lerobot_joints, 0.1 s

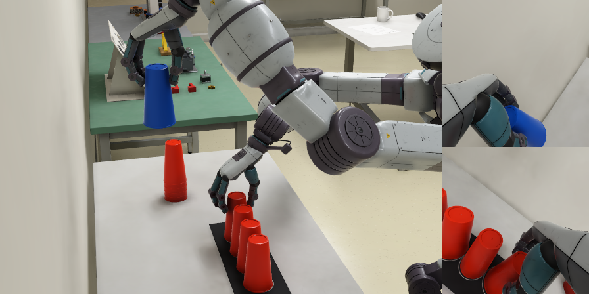R joints 120 31 -85 110 -127 73 -120, 745 69 113, 1 0 -100, 92 39 1, 60, tips 22 16 153, 30 95 155, 6 97 155. L joints 138 33 -48 62 63 -101 13, 909 301 558, 0 0 -100, -99 14 0, 51, tips 21 -20 153, 30 -91 154, 6 -91 154. Torso joints 271. Base. Camera 657 1653 964, 7 -92 -39, -100 -7 -2
{"right_j1.pos": 119.6, "right_j2.pos": 30.5, "right_j3.pos": -84.7, "right_j4.pos": 110.4, "right_j5.pos": -127.1, "right_j6.pos": 73.4, "right_j7.pos": -120.0, "right_grip.pos": 50, "right_thumb_x.pos": 22.0, "right_thumb_y.pos": 16.1, "right_thumb_z.pos": 153.2, "right_index_x.pos": 29.8, "right_index_y.pos": 95.4, "right_index_z.pos": 155.0, "right_middle_x.pos": 5.6, "right_middle_y.pos": 96.6, "right_middle_z.pos": 155.2, "left_j1.pos": 138.3, "left_j2.pos": 32.7, "left_j3.pos": -48.5, "left_j4.pos": 62.5, "left_j5.pos": 62.9, "left_j6.pos": -101.0, "left_j7.pos": 13.1, "left_grip.pos": 43, "left_thumb_x.pos": 21.0, "left_thumb_y.pos": -20.3, "left_thumb_z.pos": 153.4, "left_index_x.pos": 29.8, "left_index_y.pos": -91.4, "left_index_z.pos": 154.4, "left_middle_x.pos": 5.8, "left_middle_y.pos": -91.2, "left_middle_z.pos": 154.3, "t1.pos": 270.6, "forward.pos": 0.0, "left.pos": 0.0, "turn_left.pos": 0.0}

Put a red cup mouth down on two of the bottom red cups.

{"right_j1.pos": 120.3, "right_j2.pos": 30.5, "right_j3.pos": -84.3, "right_j4.pos": 110.5, "right_j5.pos": -126.1, "right_j6.pos": 74.0, "right_j7.pos": -120.2, "right_grip.pos": 66, "right_thumb_x.pos": 21.0, "right_thumb_y.pos": 5.8, "right_thumb_z.pos": 153.2, "right_index_x.pos": 29.8, "right_index_y.pos": 107.7, "right_index_z.pos": 155.0, "right_middle_x.pos": 5.6, "right_middle_y.pos": 107.8, "right_middle_z.pos": 154.3, "left_j1.pos": 138.3, "left_j2.pos": 32.7, "left_j3.pos": -48.5, "left_j4.pos": 62.5, "left_j5.pos": 62.9, "left_j6.pos": -101.0, "left_j7.pos": 13.1, "left_grip.pos": 30, "left_thumb_x.pos": 21.4, "left_thumb_y.pos": -26.1, "left_thumb_z.pos": 153.0, "left_index_x.pos": 29.7, "left_index_y.pos": -89.4, "left_index_z.pos": 154.1, "left_middle_x.pos": 5.8, "left_middle_y.pos": -88.6, "left_middle_z.pos": 153.6, "t1.pos": 270.7, "forward.pos": 0.0, "left.pos": -0.1, "turn_left.pos": 0.0}
